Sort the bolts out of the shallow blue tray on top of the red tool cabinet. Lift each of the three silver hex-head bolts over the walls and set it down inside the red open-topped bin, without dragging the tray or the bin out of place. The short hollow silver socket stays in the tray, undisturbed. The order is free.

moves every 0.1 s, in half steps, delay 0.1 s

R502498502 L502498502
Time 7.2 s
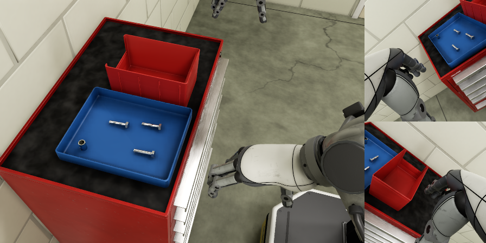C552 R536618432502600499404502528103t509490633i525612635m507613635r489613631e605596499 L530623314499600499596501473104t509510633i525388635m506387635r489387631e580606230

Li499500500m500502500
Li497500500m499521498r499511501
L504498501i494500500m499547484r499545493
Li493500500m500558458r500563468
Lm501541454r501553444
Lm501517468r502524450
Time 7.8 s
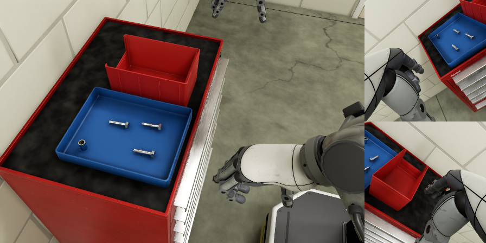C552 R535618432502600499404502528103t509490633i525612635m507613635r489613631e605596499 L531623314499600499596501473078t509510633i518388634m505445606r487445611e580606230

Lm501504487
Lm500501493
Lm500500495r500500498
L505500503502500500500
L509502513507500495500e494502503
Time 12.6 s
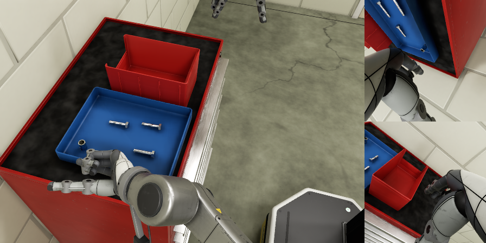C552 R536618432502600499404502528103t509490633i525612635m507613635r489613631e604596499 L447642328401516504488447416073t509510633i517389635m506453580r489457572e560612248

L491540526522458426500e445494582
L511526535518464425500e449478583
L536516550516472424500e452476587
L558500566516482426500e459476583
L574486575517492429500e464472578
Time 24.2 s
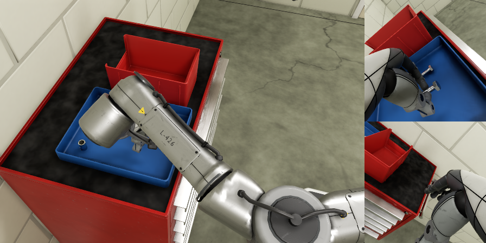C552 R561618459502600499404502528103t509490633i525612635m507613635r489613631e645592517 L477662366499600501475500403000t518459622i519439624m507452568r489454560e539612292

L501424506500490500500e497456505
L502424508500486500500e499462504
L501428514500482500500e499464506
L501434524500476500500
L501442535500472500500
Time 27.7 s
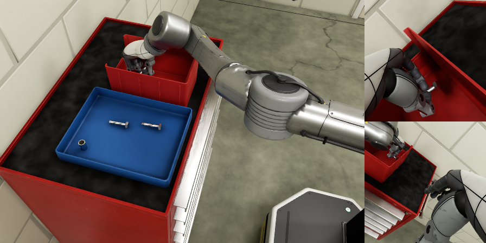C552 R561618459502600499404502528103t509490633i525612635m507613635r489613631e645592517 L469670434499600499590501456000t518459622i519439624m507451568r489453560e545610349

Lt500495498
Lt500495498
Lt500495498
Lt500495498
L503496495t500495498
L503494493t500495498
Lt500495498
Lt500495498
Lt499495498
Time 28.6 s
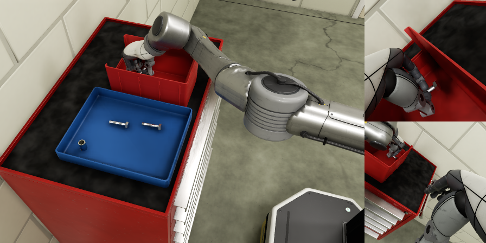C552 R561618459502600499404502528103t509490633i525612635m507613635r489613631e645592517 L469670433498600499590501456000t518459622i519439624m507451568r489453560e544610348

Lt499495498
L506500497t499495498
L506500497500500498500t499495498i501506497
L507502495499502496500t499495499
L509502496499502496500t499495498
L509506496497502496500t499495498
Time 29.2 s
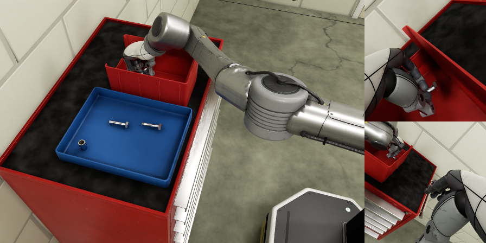C552 R561618459502600499404502528103t509490633i525612635m507613635r489613631e645592517 L470671433500600499590499456000t518459622i519439623m507451568r489453560e545610348

L508506498497502494500t499494498
L510506498t499494498
L510504498497500496500t499494498
L507506495497502496500t499494498
L507504497499502496500t499494498
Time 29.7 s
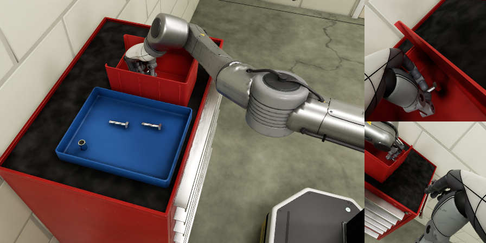C552 R561618459502600499404502528103t509490633i525612635m507613635r489613631e645592517 L471673434505600496589494455000t518459622i519439623m507451568r489453560e546611351

L507506497499500496500t499494498
L507506497t499494498
L507508497500500498500t499494498
L505508495500502498500t499494498
L505506495t499494498
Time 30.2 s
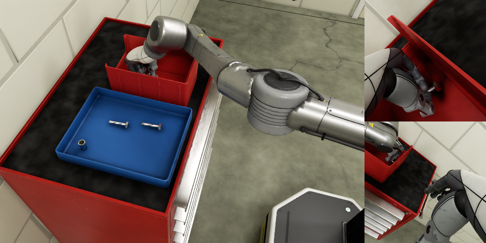C552 R561618459502600499404502528103t509490633i525612635m507613635r489613631e645592517 L472676434508600495588491454000t518459622i519439623m507451568r489453560e547613353

L505506495t499494498
L505504495t499494498
L505496495t499495499
Lt499495499
Lt499494498
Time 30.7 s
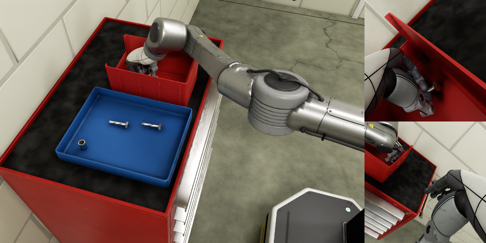C552 R561618459502600499404502528103t509490633i525612635m507613635r489613631e645592517 L472677434508600495588491453000t518459622i519440623m507451568r489453560e547613354

Lt499494498i501505498
Lt499494498
Lt499494498
Lt500496498i501504498
Lt500499499i500501499
L505494495t500501500i500499500
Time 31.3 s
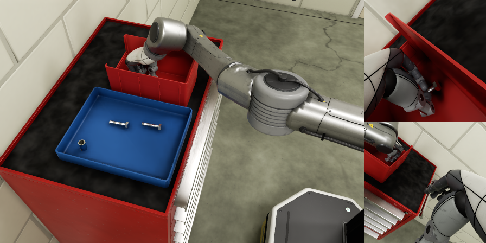C552 R561618459502600499404502528103t509490633i525612635m507613635r489613631e645592517 L472677434508600495588491453000t518459622i519439623m507451568r489453560e547613353

hold
Lt500501500i500499500
Lt500501500
Lt499503500i499497500
L504498497t499507500i499494500m500501503r500501503
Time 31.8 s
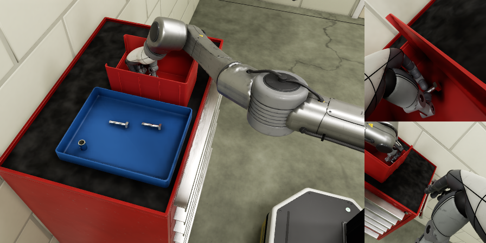C552 R561618459502600499404502528103t509490633i525612635m507613635r489613631e645592517 L473676434508600495588491453000t518461622i519438624m507451568r489453560e547613353

Lt499507500i499493500m500501506r500501506
Lm500500506
L505494495m500500507r500501506
L505486495m500500506r500502505
L505476495m500500502
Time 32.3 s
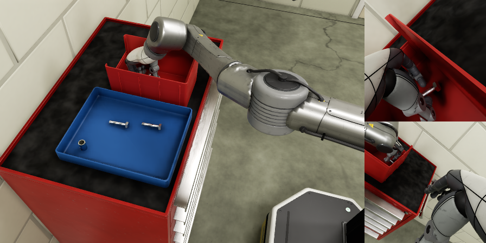C552 R561618459502600499404502528103t509490633i525612635m507613635r489613631e645592517 L473676434508600495588491453011t517468622i518430624m507452575r489455567e547613353

L505464495m500500502r500501502
L505450493
L507436495500502500500
L507424497500502502500m500500501
L509416496500504502500
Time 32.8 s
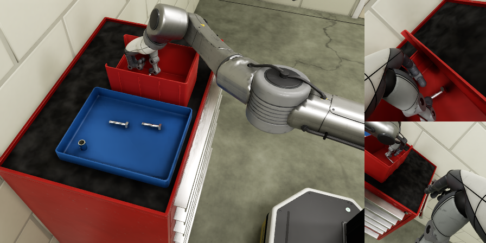C552 R561618459502600499404502528103t509490633i525612635m507613635r489613631e645592517 L473665433507600495588491453011t517468622i518430624m507453579r489456571e545607350

L511414492502506502500e497450482
L513416483503510504500
L515422471503516504500
L514438459503526504500
L511456451502532502500
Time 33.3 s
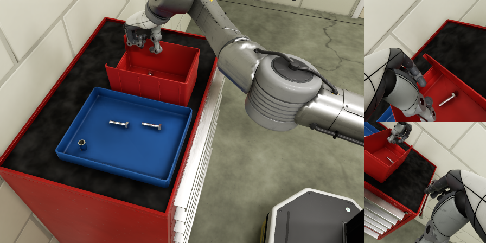C552 R562618459502600499404502528103t509490633i525612635m507613635r489613631e645592517 L475643431503600496584495446011t517468622i518430624m507453580r489456571e542594341

L508470447502534500500
L509480449502536500500
L509486449502536500500
L507490450502536500500
L507494450502536500500e496504458
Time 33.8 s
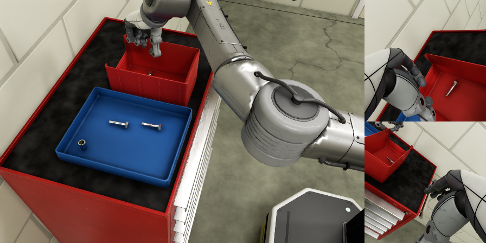C552 R561618459502600499404502528103t509490633i525612635m507613635r489613631e645592517 L478635418500600498563498422011t517468622i518430624m507453580r489456571e538591322

L507496450502534498500
L505496450502534498500
L504500448500536498500
L504504448500536500500
L507508450502536498500
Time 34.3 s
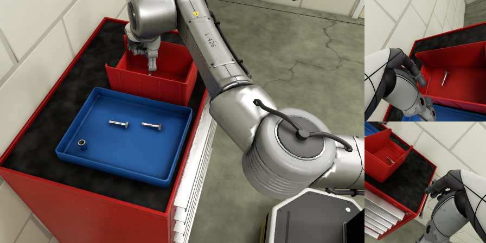C552 R561618459502600499404502528103t509490633i525612635m507613635r489613631e645592517 L479634405499600499533499406011t517468622i518430624m507453580r489456571e537593310

L507508450502534498500
L507510450502534498500
L505514452502536498500
L504524458500536498500
L503540463500534500500
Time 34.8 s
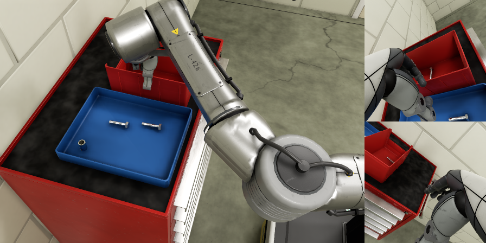C552 R561618459502600499404502528103t509490633i525612635m507613635r489613631e645592517 L481637392499600500501500400011t517468622i518430624m507453580r489456571e537597303

L504556469500530500500e498530511
L504570481500522498500e499534516
L505578495500514498500e500542520
L504580501500510500500e500542522
L502578502500506500500
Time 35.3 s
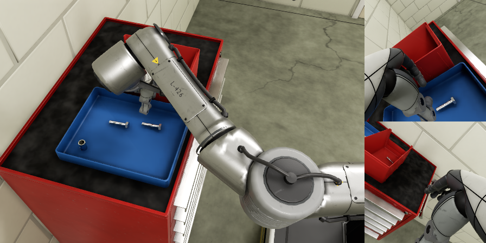C552 R561618459502600499404502528103t509490633i525612635m507613635r489613631e645592517 L481653386500600501477501403011t517468622i518430624m507453580r489456571e537606304

L502564500500502500500
L504552499500502500500
L504536497
L504520497
L504508497
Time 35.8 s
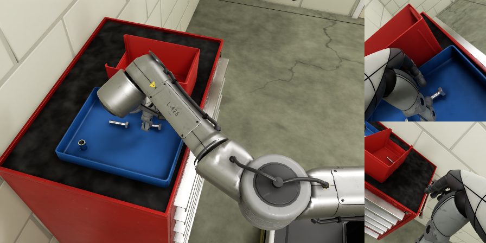C552 R561618459502600499404502528103t509490633i525612635m507613635r489613631e645592517 L482670387500600501473501404011t517468622i518430624m507453580r489456571e537615307

hold
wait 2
L502498498
L502500498
L504504497
L504506497
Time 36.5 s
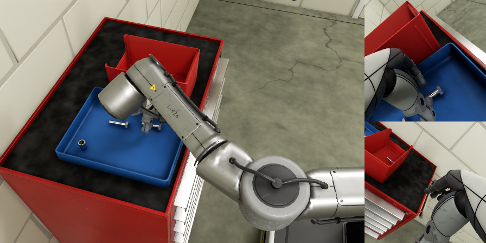C552 R561618459502600499404502528103t509490633i525612635m507613635r489613631e645592517 L482671387500600501473501404011t517468622i518430624m507453580r489456571e538616307

L504506497
L504508497
L504508497500500502500
L504508499
L502506498
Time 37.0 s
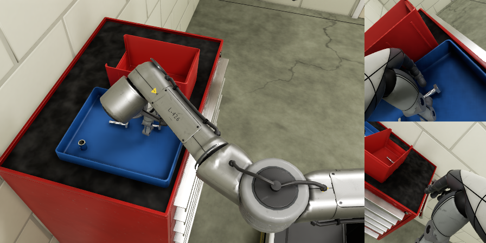C552 R561618459502600499404502528103t509490633i525612635m507613635r489613631e645592517 L482674387499600501473501404011t517468622i518430624m507453580r489456571e538618307

L502508498
L504508497
L504506497
L504506497
hold
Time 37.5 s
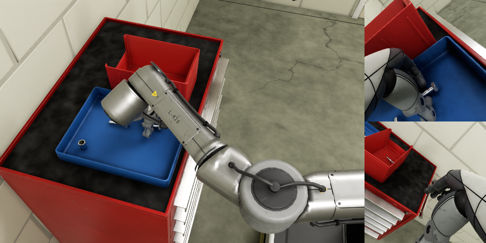C552 R561618459502600499404502528103t509490633i525612635m507613635r489613631e645592517 L482677387499600501473501404011t517468622i518430624m507453580r489456571e538619307

hold
L502498498
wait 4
L502498500
hold
hold
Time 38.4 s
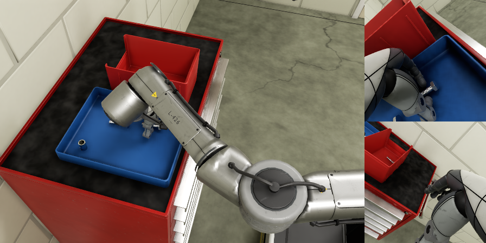C552 R561618459502600499404502528103t509490633i525612635m507613635r489613631e645592517 L482677387499600501473501404011t517468622i518430624m507453580r489456571e538620307

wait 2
L504500497
L504502497
hold
L502502498
hold
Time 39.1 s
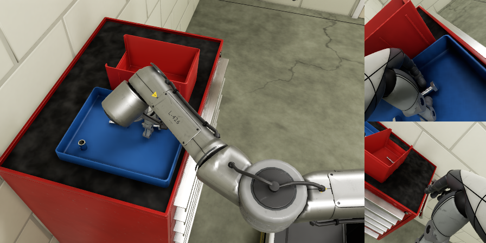C552 R561618459502600499404502528103t509490633i525612635m507613635r489613631e645592517 L482677387499600501473501404011t517468622i518430623m507453580r489456571e538620307

hold
Lt500498500i500501501
Lt501495500i500504501
hold
Lt501495500i501505500
L503500495t501495500i501505500
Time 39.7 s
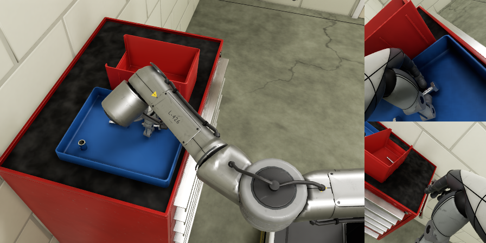C552 R562618459502600499404502528103t509490633i525612635m507613635r489613631e645592517 L482677388499600501473501404005t517464622i518433624m507453580r489456571e538620308

Lt501495500
Lt501495500i500504500
Lt500499500i500501500
Lt500497498i500504498m500500499r500500499
Lt500495497i501505497m500500496r500500497
L502500498t500495498
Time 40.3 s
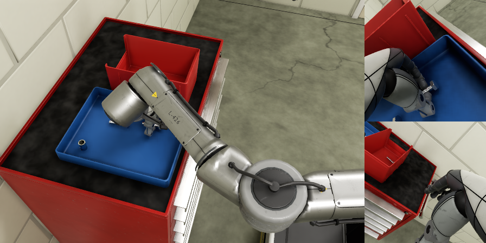C552 R561618459502600499404502528103t509490633i525612635m507613635r489613631e645592517 L482677387499600501473501404000t518460622i519437623m507453579r489456570e538620307

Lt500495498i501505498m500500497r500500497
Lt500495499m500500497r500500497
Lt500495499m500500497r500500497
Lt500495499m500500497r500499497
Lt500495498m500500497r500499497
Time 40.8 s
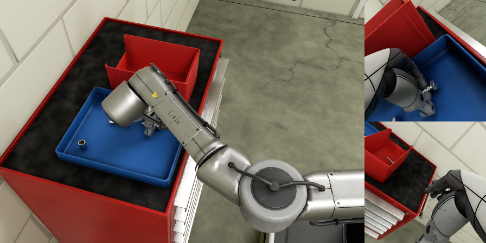C552 R561618459502600499404502528103t509490633i525612635m507613635r489613631e645592517 L482678387499600501473501404000t518459622i519438623m507453573r489456565e538620308

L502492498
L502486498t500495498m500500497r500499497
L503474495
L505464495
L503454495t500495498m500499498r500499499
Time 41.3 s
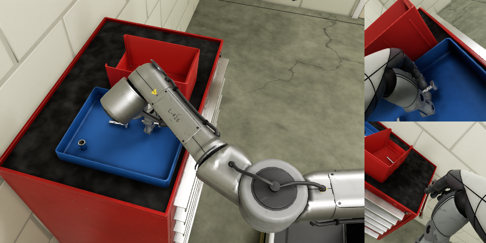C552 R561618459502600499404502528103t509490633i525612635m507613635r489613631e645592517 L482674387499600501473501404000t518459622i519438623m507453569r489455561e538619307

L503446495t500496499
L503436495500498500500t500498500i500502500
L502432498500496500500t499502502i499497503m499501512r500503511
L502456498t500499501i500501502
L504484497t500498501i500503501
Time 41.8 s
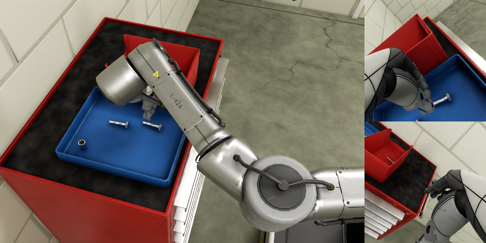C552 R561618459502600499404502528103t509490633i525612635m507613635r489613631e645592517 L482658387499600501475501403000t519456622i519440623m507453574r489456566e537611305

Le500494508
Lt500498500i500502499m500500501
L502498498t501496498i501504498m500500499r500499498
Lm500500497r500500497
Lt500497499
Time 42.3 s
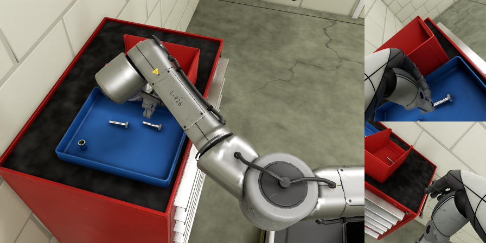C552 R561618459502600499404502528103t509490633i525612635m507613635r489613631e645591517 L482658387499600501475501403000t519455622i520442624m506453579r489456570e537610305

L504502497t500499500i500501499
L504506497502502500500t499506500i499495500m500500501r500500501
L504512497502504500500t498511500i498490500m500500502r500500503
L504518499502506500500t498512500i498490500m500500502
L504520499504508499500i499494500m500500502
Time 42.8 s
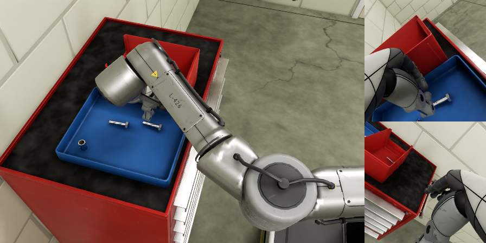C552 R561618459502600499404502528103t509490633i525612635m507613635r489613631e645591517 L482660387499600502473501404002t518462622i519435624m507453578r489457570e537611305

L506520499504508499500m500500502
L504520497502506500500t500501500
L503520495502506500500
L503522495504506499500
L504522497502506500500
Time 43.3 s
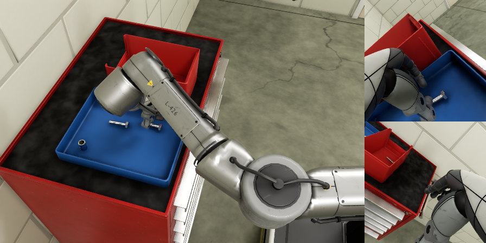C552 R561618459502600499404502528103t509490633i525612635m507613635r489613631e645591517 L482666387500600505466504406009t517467622i518431624m507453580r489457571e537615307

L504522497502504500500
L504520497502502500500
L504516497500502500500
L504512497500502500500
hold
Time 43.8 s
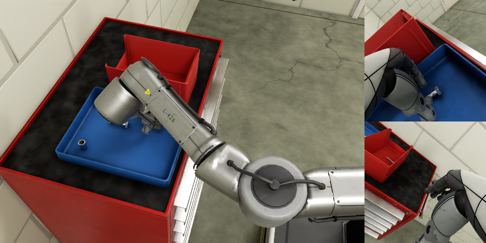C552 R561618459502600499404502528103t509490633i525612635m507613635r489613631e645591517 L483672387501600506463506407009t517467622i518431624m507453580r489457571e538619309

hold
hold
L502500498
L502502498
L504504499
L504506497
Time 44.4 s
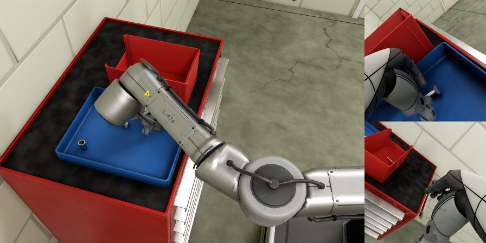C552 R561618459502600499404502528103t509490633i525612635m507613635r489613631e645591517 L483673387501600506463506407009t517467622i518431624m507453580r489457571e538619309

L502508498
L502508498
L502506498
L504504499
L504504499
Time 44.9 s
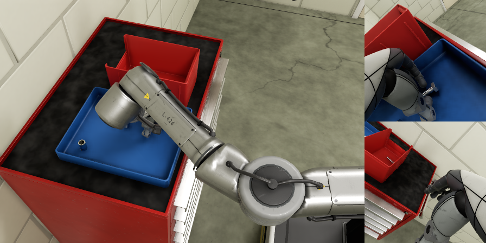C552 R561618459502600499404502528103t509490633i525612635m507613635r489613631e645591517 L482676387501600506463506407009t517467622i518431624m507453580r489457571e538621310

hold
L504498497
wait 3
L504500497
L504502497
L504502497
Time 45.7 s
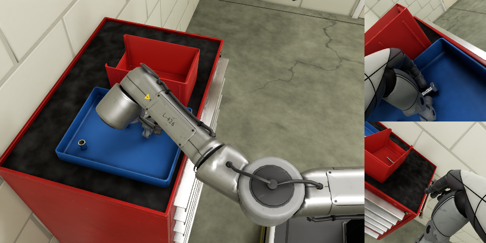C552 R561618459502600499404502528103t509490633i525612635m507613635r489613631e645591517 L483677387501600506463506407009t517467622i518431624m507453580r489457571e538621310

L504502499
L504502499
L502502498
hold
L504502497
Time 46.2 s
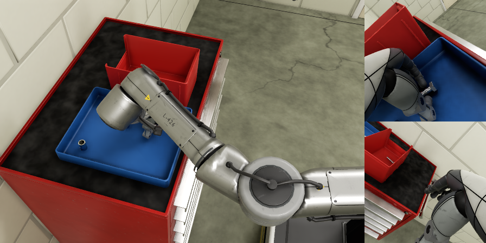C552 R562618459502600499404502528103t509490633i525612635m507613635r489613631e645591517 L483677387501600506463506407009t517467622i518431624m507453580r489457571e538622310

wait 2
Lt500498500i500502500
Lt501496500i501505500
hold
Lt500496500i500505500
Lt500496500i500504500
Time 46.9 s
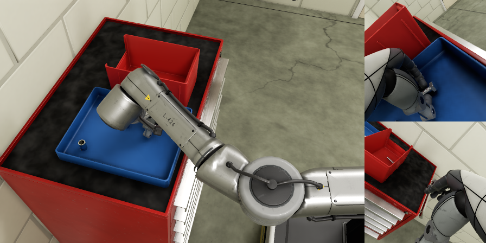C552 R561618459502600499404502528103t509490633i525612635m507613635r489613631e645592517 L483678387501600506463506407004t517464622i519435623m507453580r489457571e538622310

Li500504501
Lt501496501i501504501
L501502496t500499500i500501500
Lt500497499i500503498m500500498r500500498
Lt501494497i501506496m500500496r500500497
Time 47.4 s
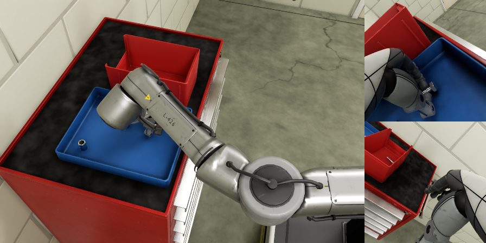C552 R562618459502600499404502528103t509490633i525612635m507613635r489613631e645591517 L483677387501600506463506407000t518461623i519438624m507453580r489457571e538622311

Lt500494498r500500497
Lt500494498i501506498m500500497r500500497
Lm500500497r500500497
Lm500500497r500500497
Lt500494498m500500497r500499497
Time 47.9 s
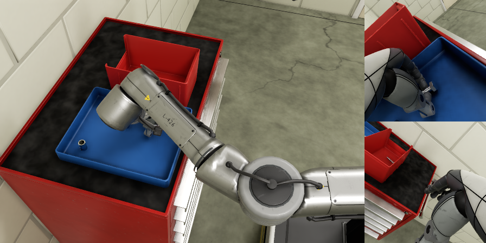C552 R561618459502600499404502528103t509490633i525612635m507613635r489613631e645591517 L483678387501600506463506407000t518460622i519439623m507453575r489457567e538622311

Lt500494498m500500497r500499497
hold
Lt500494498m500500497r500499497
hold
hold
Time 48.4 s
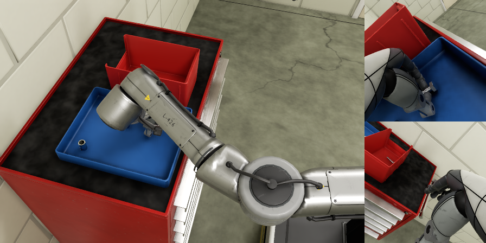C552 R561618459502600499404502528103t509490633i525612635m507613635r489613631e645591517 L483678387501600506463506407000t518460622i519439623m507453571r489455562e538622311

L503498495t500494498m500499498r500498499
L503494495
L503490495
L504486497
L504484497
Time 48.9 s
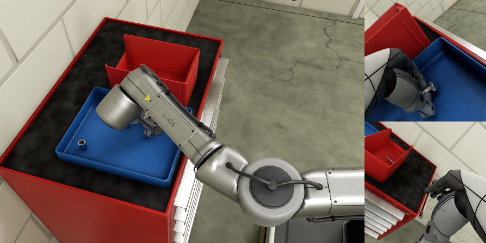C552 R561618459502600499404502528103t509490633i525612635m507613635r489613631e645591517 L483677387501600506463506407000t518460622i519439623m507452568r489453560e538621310

L502482498
L502480498
L501480496
L503480495
L503482495
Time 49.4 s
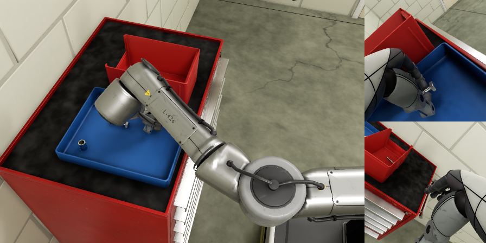C552 R561618459502600499404502528103t509490633i525612635m507613635r489613631e645591517 L482673387501600506463506407000t518460622i519439623m507452568r489453560e538619309

L504488497
hold
hold
hold
L504492497
L502486498500498502500
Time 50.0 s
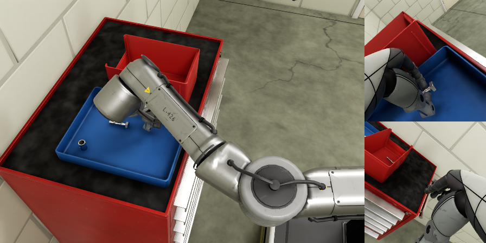C552 R561618459502600499404502528103t509490633i525612635m507613635r489613631e645591517 L483670387501600506463506407000t518460622i519439623m507452568r489453560e538618309

L501476496
L503468495500496500500
L503458495500494500500
L503452495500494500500
L503444495498492500500e499470494
